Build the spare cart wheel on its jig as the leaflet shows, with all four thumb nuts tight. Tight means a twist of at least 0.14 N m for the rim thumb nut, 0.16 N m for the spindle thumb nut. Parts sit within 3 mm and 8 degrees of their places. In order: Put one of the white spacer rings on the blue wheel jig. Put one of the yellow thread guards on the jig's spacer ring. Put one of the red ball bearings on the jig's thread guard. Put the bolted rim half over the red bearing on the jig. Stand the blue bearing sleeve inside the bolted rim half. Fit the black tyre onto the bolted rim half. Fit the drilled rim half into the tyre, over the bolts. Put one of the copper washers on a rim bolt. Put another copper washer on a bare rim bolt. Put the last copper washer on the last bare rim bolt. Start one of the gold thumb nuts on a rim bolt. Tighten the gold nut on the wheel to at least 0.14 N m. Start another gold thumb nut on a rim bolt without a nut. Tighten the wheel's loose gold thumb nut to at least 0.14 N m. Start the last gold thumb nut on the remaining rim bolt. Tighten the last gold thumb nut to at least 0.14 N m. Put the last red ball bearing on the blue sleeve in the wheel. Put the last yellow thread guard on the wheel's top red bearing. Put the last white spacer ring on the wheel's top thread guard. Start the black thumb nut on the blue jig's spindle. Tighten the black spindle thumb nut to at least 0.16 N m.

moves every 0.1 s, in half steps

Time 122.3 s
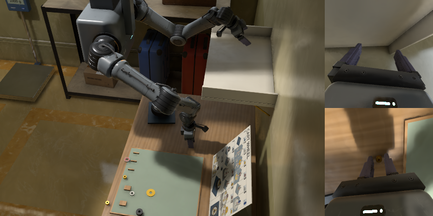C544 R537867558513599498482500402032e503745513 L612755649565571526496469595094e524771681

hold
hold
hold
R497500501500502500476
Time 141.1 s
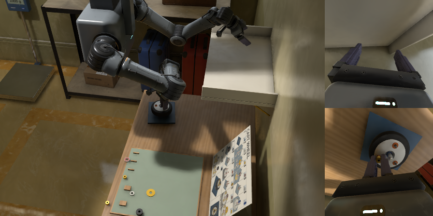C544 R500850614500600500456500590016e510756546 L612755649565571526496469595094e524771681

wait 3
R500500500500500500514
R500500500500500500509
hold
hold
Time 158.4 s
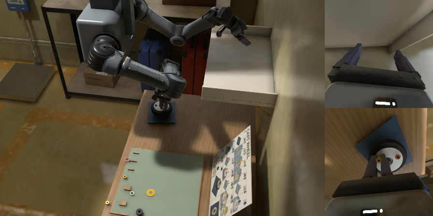C544 R500850614500600500413500550016e511753547 L612755649565571526496469595094e524771681

R500500500500598500500
R500500500500588500500e492516494
R500500500500562500500
R500500500500528500500
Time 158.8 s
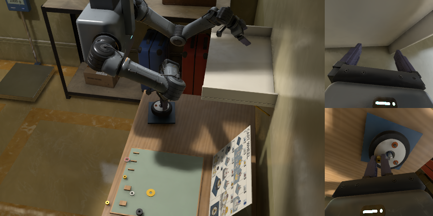C544 R500850614500600500456500590016e510756546 L612755649565571526496469595094e524771681

hold
hold
R500500500500500500514
R500500500500500500509
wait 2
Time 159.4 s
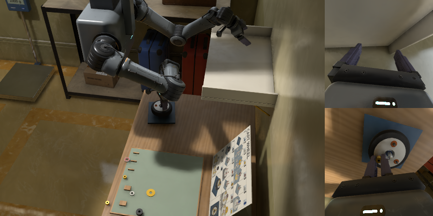C544 R500850614500600500462500593016e510756546 L612755649565571526496469595094e524771681

hold
hold
R500496500
R500480500e512476504
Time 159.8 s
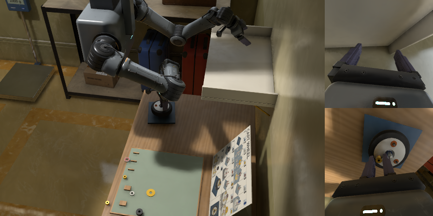C544 R500849614500600500462500593025e510756546 L612755649565571526496469595094e524771681

R502464501500492500500e520454509
R502474501500454500500e519456510
R498492499500414500500e516464513
R498500499500398500500e512468516
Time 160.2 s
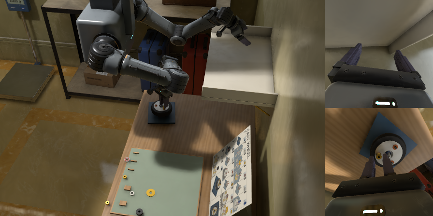C544 R500845614500600500426500567025e514747548 L612755649565571526496469595094e524771681

R500500500500394500500
R502500501500394500500e507480508
R500500500500394500500
R500500500500394500500
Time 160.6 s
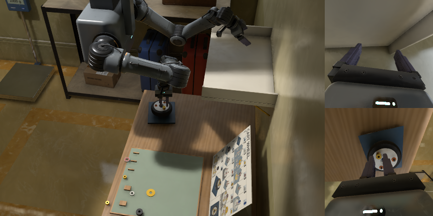C544 R500845614500600500400500503025e516742551 L612755649565571526496469595094e524771681

R500500500498394499500
R500500500500394500500e509462525
R500498500500392500500
R500498500500392500500
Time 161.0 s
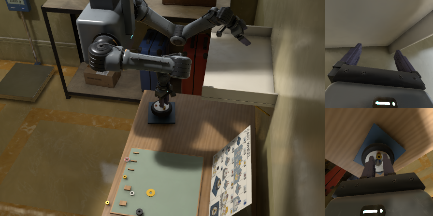C544 R500845614500600500438500422025e518734556 L612755649565571526496469595094e524771681

R500500500500394500500e502482513
R500500500500394500500e500498500
R500500500500394500500e500498504
R500500500500394500500e500498504
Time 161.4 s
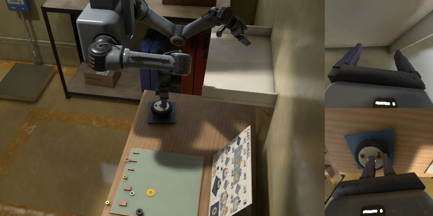C544 R500845614500600500514500401025e519731558 L612755649565571526496469595094e524771681

R500500500500394500500e499504497
R500500500500394500500e500498500
R500500500500394500500e499502502
R500500500500394500500e500500500
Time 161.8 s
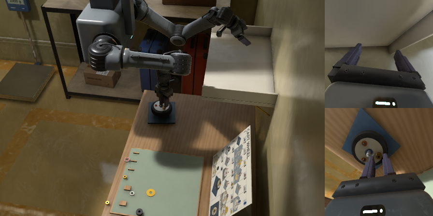C544 R500845614500600500582500442025e519731558 L612755649565571526496469595094e524771681

R500500500500394500500e500500500
R500500500500394500500e499504497
R500500500500392500500e499502502
R500500500500392500500e499504497
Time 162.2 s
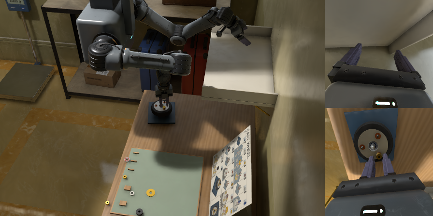C544 R500845614500600500600500510025e519731558 L612755649565571526496469595094e524771681

R500500500500394500500
R500500500500394500500e501496503
R500498500500394500500e501494503
R498500499500406500500
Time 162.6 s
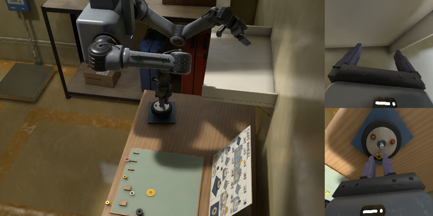C544 R500845614500600500554500584025e519730558 L612755649565571526496469595094e524771681

R500502500500422500500
R500512500500454500500
R500522500500484500500
R500524500e497522501
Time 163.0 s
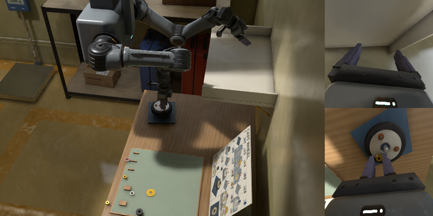C544 R500848614500600500527500596025e519729562 L612755649565571526496469595094e524771681

R500518500e497526494
R501510498e498518492
hold
hold
hold
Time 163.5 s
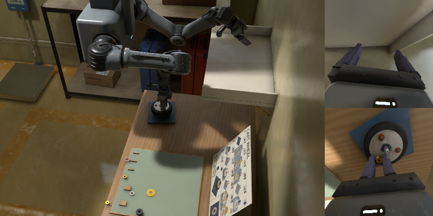C544 R500850614500600500528500596025e518732560 L612755649565571526496469595094e524771681

R501500503500500500475
hold
hold
R500500500500502500500
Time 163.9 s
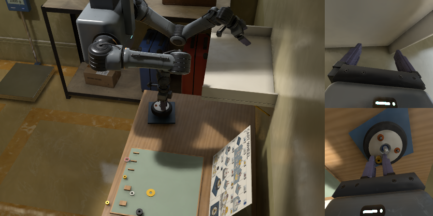C544 R500850614500600500528500596017e518732561 L612755649565571526496469595094e524771681

R500500500500516500500
R502502501500536500500
R502502501500566500500
R500502500500592500500
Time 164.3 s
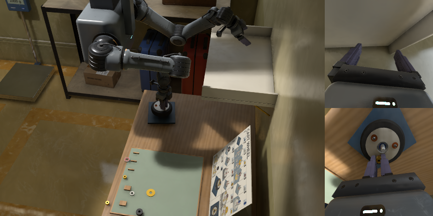C544 R500850614500600500561500579016e518735558 L612755649565571526496469595094e524771681

R500502500500602500500
R500502500500604500500
R500502500500604500500
R500502500500604500500
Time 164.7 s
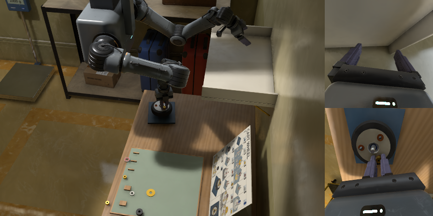C544 R500850614500600500598500521016e516743553 L612755649565571526496469595094e524771681

R500502500500604500500
R500502500501604498500
R500502500501604498500
R500502500500604500500
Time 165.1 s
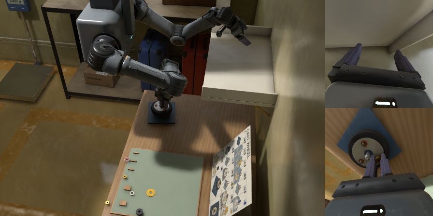C544 R500850614500600500578500437016e512751548 L612755649565571526496469595094e524771681

R500502500500602500500e492516494
R500502500500604500500e497506496
R499500502500604500500e500502500
R497500501501604498500e500502500
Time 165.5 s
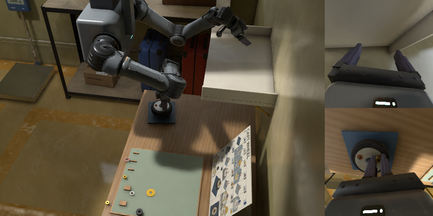C544 R500850614500600500509500400016e511754547 L612755649565571526496469595094e524771681

R499500502501604498500e500500500
R499502502502604501500e500500500
R499500502502604501500e504492502
R499500502500604500500e498502499
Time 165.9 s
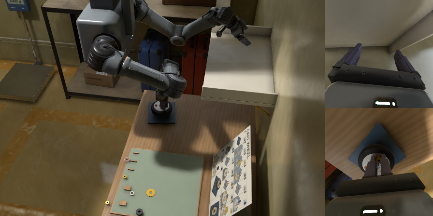C544 R500850614500600500435500424016e512753547 L612755648565571526496469595094e524771681

R499500502500602500500e499500502
R499500502502604501500e499502497
R499500502502604501500e501500498
R499500502500604500500e498504499
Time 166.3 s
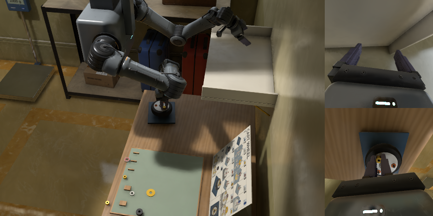C544 R500850614500600500402500483016e511754547 L612755648565571526496469595094e524771681

R499500502500604500500e501498503
R500500500500604500500e497504496
R500500500500604500500e501500498
R500500500501602498500e497504496
